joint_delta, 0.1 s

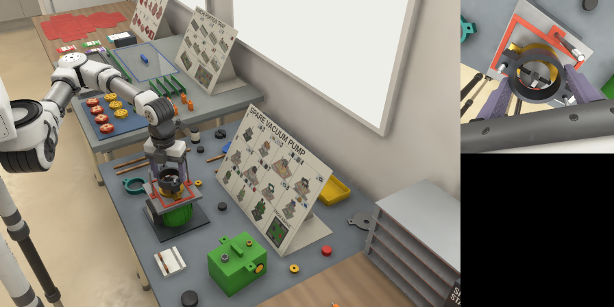R joints -64 97 89 136 85 86 63, 575 -25 176, 0 0 -100, 71 -70 0, 76. Torso joints 681. Base. Camera 314 -945 953, 36 71 -60, 88 -48 -3

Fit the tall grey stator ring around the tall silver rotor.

R500500500500500500500490 B500500500
